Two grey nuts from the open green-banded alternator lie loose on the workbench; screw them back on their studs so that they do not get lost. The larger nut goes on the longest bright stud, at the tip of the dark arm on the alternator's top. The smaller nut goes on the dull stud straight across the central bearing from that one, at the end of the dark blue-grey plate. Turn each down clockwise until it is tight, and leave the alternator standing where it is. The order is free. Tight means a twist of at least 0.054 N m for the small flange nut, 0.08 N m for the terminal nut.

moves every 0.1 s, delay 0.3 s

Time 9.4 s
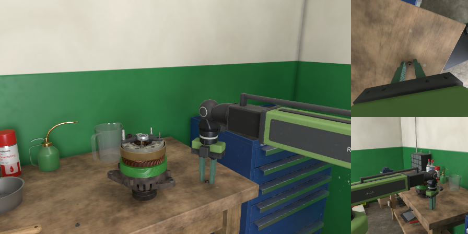C515 R528624477500600499588499453019e545557459

hold
R500499500
R500496500
R500491500e500491499
R500485500e500485499
R500478500e500479499
R499472500e500474499
R499467500e500471499
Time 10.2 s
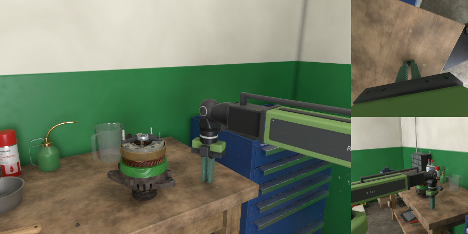C515 R528623477500600499588499453011e545556459

R500464500e500470500
R500464500e501470499
R500463500e501470499
R500463500e500470499
R500464500e500470499
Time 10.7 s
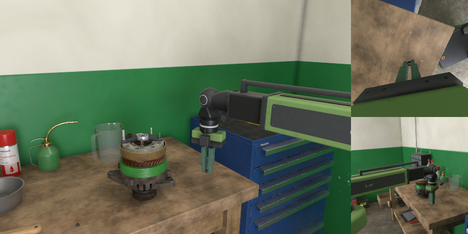C515 R528613477500600499588499453011e545545459

R500464500e500470499
R500464500e500470499
R500463500e500470500
R500463500e500470500
R500464500e500470500
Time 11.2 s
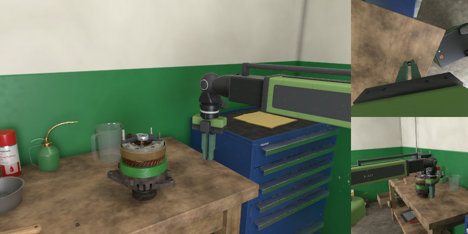C515 R528600477500600499588499453011e545533459

R500464500e500470500
R500464500e500470500
R500464500e500470500
R500464500e500470500
R500464500e500470500
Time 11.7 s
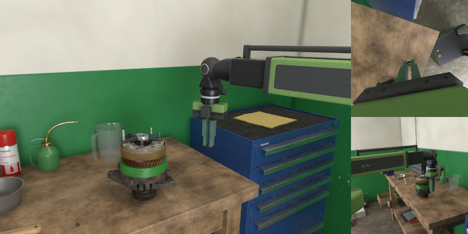C515 R528588477500600499588499453011e545520459

R500464500e500470500
R499464500e500470500
R499466500e500470500
R499470500e500470500
R500476500e500476499
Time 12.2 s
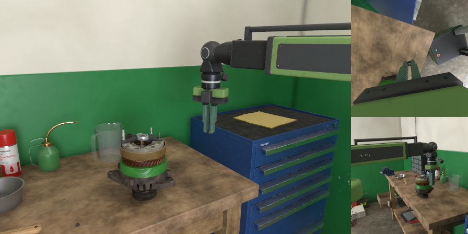C515 R528575477500600499588499453011e545508459

R500485500
hold
hold
hold
hold
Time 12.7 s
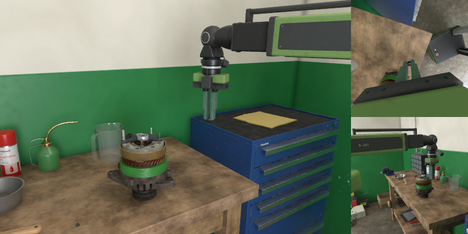C515 R528564477500600499588499453011e545497459

R497500500500498500500
R486499499500491500500
R468500497500481500500
R446500493500470500500
R426500488500459500500
R410500481500450501500
R399500474500444501500
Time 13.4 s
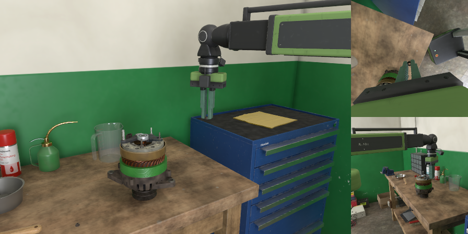C515 R525564477500600499592499460011e542496459

R395500467500442501500
R398500462500443501500
R407500460500448501500
R423499462499456502500
R444499470499468502500
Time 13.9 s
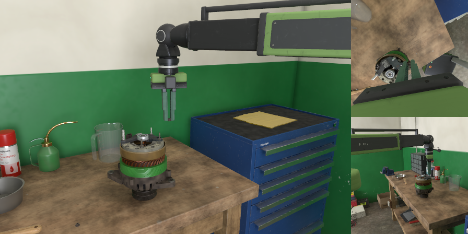C515 R490564469502600500596498527011e509497454

R466499481499481501500
R484500491500491501500
hold
hold
hold
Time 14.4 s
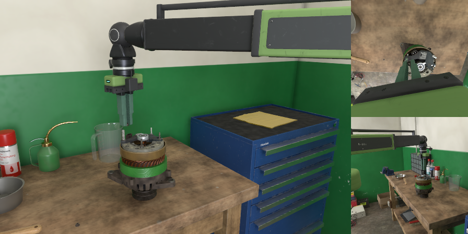C515 R460564456501600500566499575011e482496444

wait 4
R501500499
hold
hold
R500500499
hold
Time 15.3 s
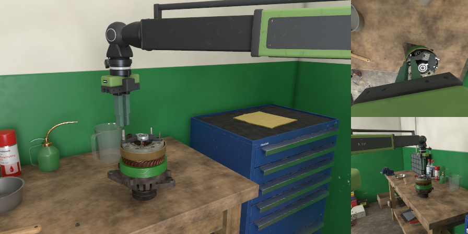C515 R459564455500600500564500577011e481496443

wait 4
R500503500
R500509500e500509501
R500516500e500516501
R500520500e499520501
R500518500e499518500
hold
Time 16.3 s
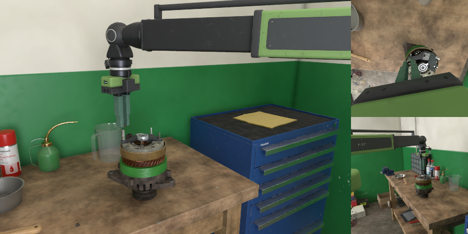C515 R459564455500600500564500577011e481497443

hold
hold
hold
hold
R500501501500523499500
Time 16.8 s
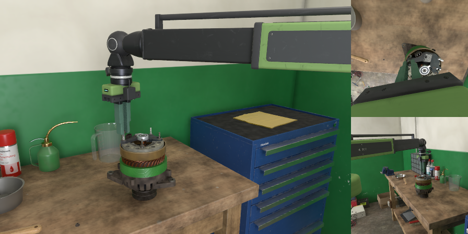C515 R459570454500600500564500577012e481503443

R500501501500546499500
R500501501499566499500
R500501500499573499500
R500501500499575500500
R500501500500575499500
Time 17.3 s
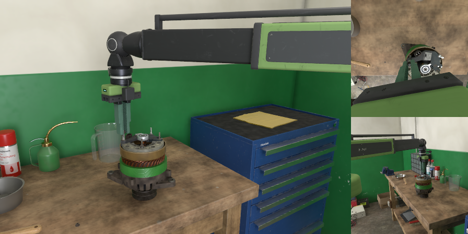C515 R459570455500600500577500564011e481503443

R500501500500575499500
R500500499500575499500
R500500499499575500500
R500500499499575500500
R500500500499575500500
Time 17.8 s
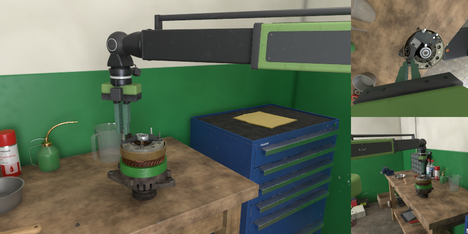C515 R458570455500600500594500467011e481503443

R500500500500575500500
R500500500500575500500
R500500499500575500500
R500500499499575500500
R500500499499575500500
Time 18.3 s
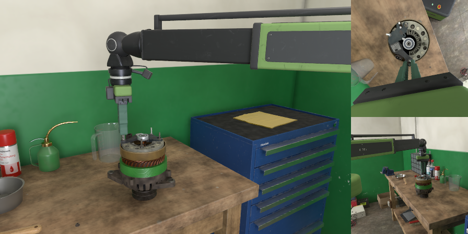C515 R458570455500600500519500402011e481503443

R500500499499575500500
R500500499500575500500
R500500499500575501500
R500500499500575501500
R500500499500574501500
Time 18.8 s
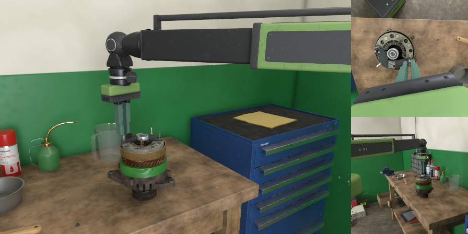C515 R458570455500600500424500435011e480503443

R500500499500574500500
R500500499500574500500
R500500499500575500500
R500500499500575500500
R500500499500575500500
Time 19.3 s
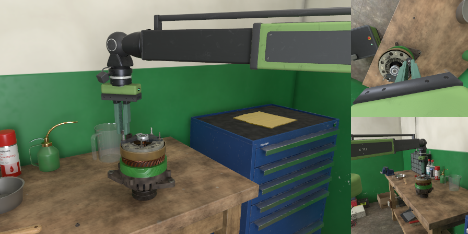C515 R458570455500600500406500533011e481503443

R500500499500575500500
R500500499500571500500
R500500499500551500500
R500500499500529500500
hold
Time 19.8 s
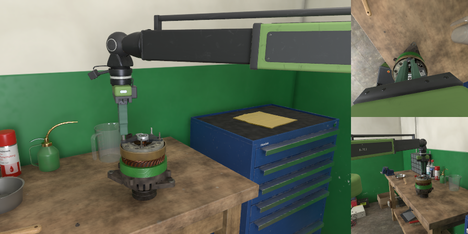C515 R459570455500600500472500596011e481503444

hold
hold
hold
R500500499500500500514
R500500499500500500508
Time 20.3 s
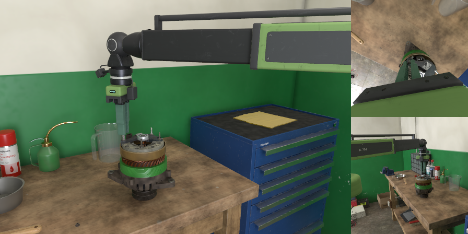C515 R459570455500600500527500596011e481503443

hold
hold
R500500500500487500500
R500500500500466500500
R500500500500445500500
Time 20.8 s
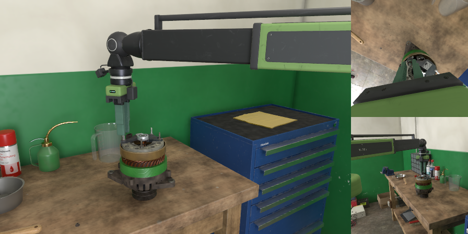C515 R459570455500600500527500596019e481503443

R500500500500433500500
R500500500500429500500
R500500500500428500500
R500500500500427500500
R500500500500427500500
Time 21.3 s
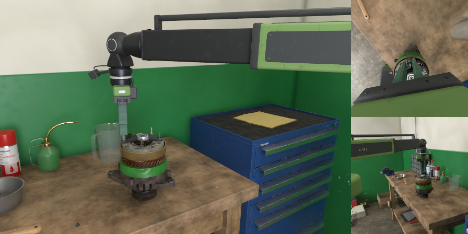C515 R459570455500600500469500595019e481503443

R500500500500427500500
R500500500500427500500
R500500500500427500500
R500500500500427500500
R500500500500428500500
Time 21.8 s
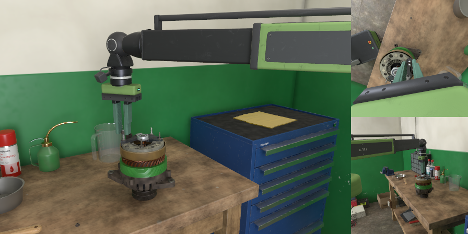C515 R459570455500600500405500532019e481503443

R499500500500428500500
R499500500500428500500
R500500500500427500500
R500500500500427500500
R500500500500427500500
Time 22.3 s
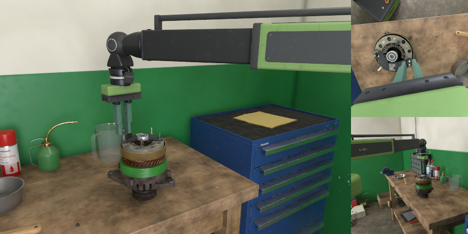C515 R458570455499600500430499428019e481503443

R500500500500427500500
R500500500500427500500
R500500500500427500500
R500500500500428500500
R500500500501428500500
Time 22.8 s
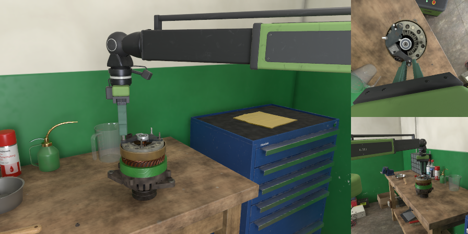C515 R458570455500600499526499403019e481503443

R500500500501428500500
R500500500500427500500
R500500500500427500500
R500500500500439500500
R500500500500461500500
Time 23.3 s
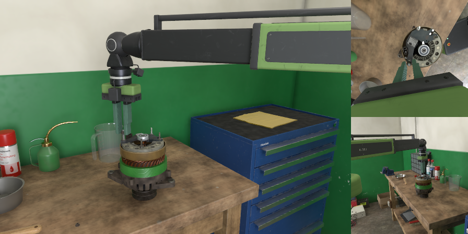C515 R459570454500600500596500472019e481503443

hold
hold
R500500500500499500481
hold
hold
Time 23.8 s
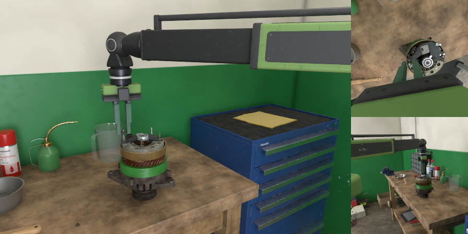C515 R459570454501600500593499536019e481503443

hold
R500500500500513500500
R499500500500534500500
R500500500500555500500
R500500500500567500500
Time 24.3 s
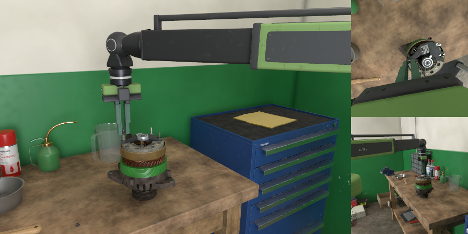C515 R459570454501600500593499536011e481503443

R500500499500572500500
R501500499500573500500
R501500499500573500500
R501500499500573500500
R502500499499573500500
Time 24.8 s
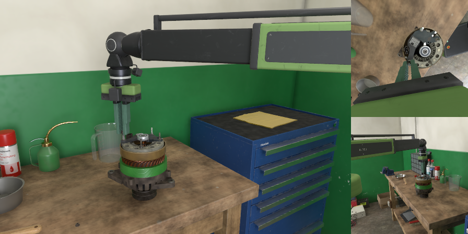C515 R458570455500600500591500459011e480503443

R502500499499574500500
R502500499499574500500
R502499499499574499500
R502499499500573499500
R502499499500573499500
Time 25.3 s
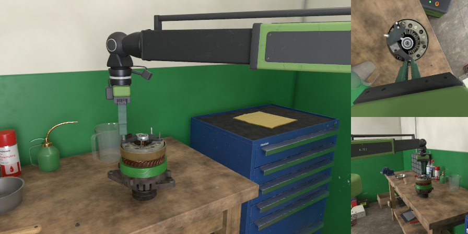C515 R458570455499600500512500401011e481503443

R502499499500573500500
R502499499500573500500
R502499498500573500500
R501499498499574500500
R501499498500574501500
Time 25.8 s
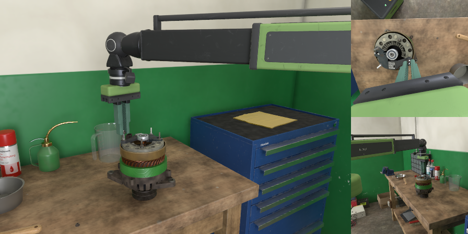C515 R458570455500600501421500438011e480503443

R500499498500574501500
R500499498500573501500
R500499498500573501500
R499499498500573501500
R499499498500573501500
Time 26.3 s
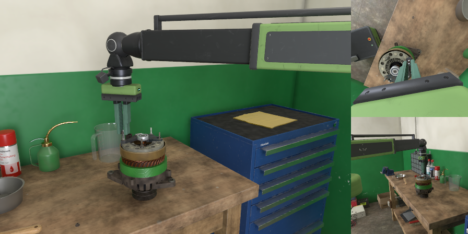C515 R459570455500600501407500536011e481503443

R499499498500573501500
R499499498500573501500
R499499498500561501500
R499499498500540501500
hold
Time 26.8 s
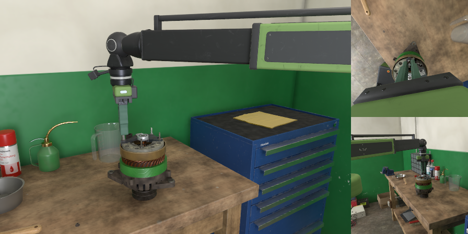C515 R459570455501600501482499598011e481503443

hold
hold
hold
R499499498500500501515
R499499498500500501508
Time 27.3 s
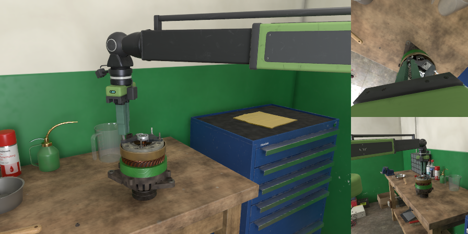C515 R459570455501600501527499596011e481503443

R499500499
hold
R499501501500496500500
R500500500500477500500
R501499500500455500500
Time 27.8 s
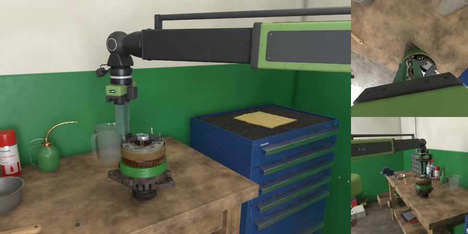C515 R459570455500600501527499596019e481503443

R500500500500438500500
R500500500500430500500
R500500500500428500500
R500500500500427500500
R500500500500427499500
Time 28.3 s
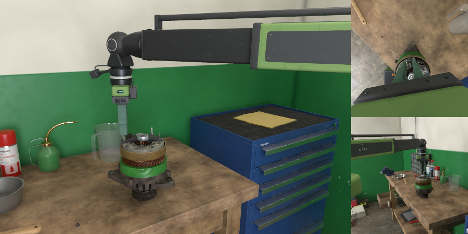C515 R459570455500600501479499598019e481503443

R500500500500427499500
R500500500500427500500
R500500500500427500500
R500500500500428500500
R500500500500428500500
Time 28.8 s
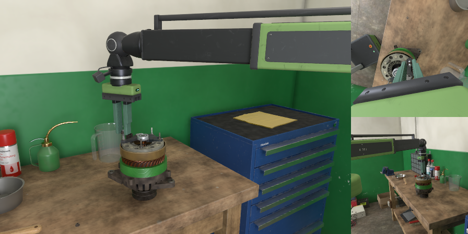C515 R459570455500600501405500532019e481503443

R500500500500428500500
R500500500500427500500
R500500500500427500500
R500500500500427500500
R500500500500427499500
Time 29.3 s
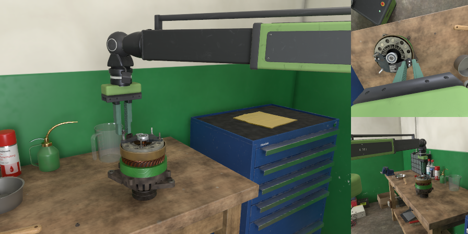C515 R458570455499600500423499436019e481503443

R500500500500427500500
R500500500500427500500
R500500500500428500500
R500500500501428500500
R500500500501427500500
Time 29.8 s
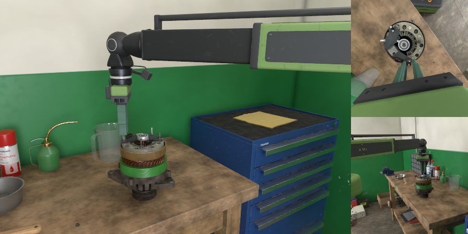C515 R459570455500600499516499401019e481503443

R499500500500427500500
R500500500500427500500
R500500500500428500500
R500500500500431500500
R500500500500450500500
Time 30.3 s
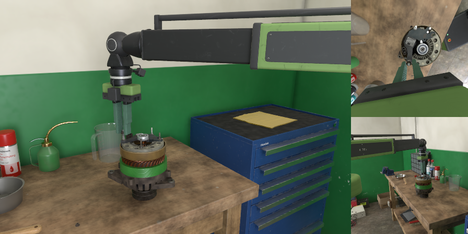C515 R459570455500600499593500463019e481503443

R500500500500472500500
hold
R500500500500498500481
hold
R500500500500500500500
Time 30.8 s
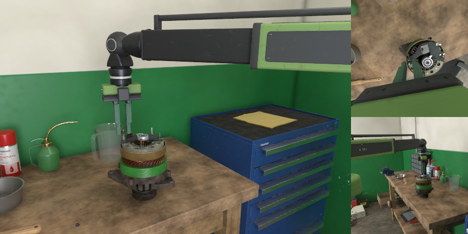C515 R459570455501600500594499534019e481503443

hold
R500500500500503500500
R500500500500523500500
R500500500500545500500
R500500500500563500500
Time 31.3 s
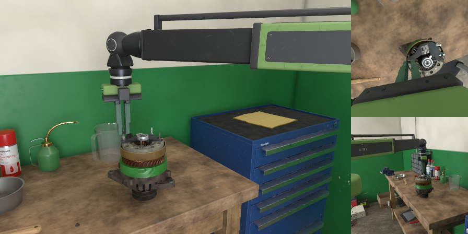C515 R459570455501600500593499536011e481503443

R500500499500570500500
R500500499500573500500
R501500499499573500500
R502500499499574500500
R502500499499574500500
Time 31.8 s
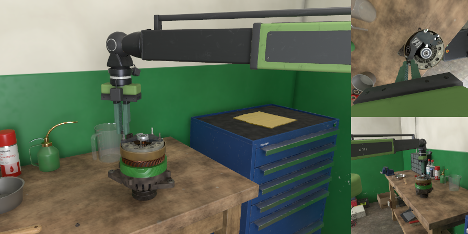C515 R458570455500600500595500469011e481503443

R502500499499574499500
R503500499499574499500
R503500499499574499500
R503500499499574499500
R503500499499574499500
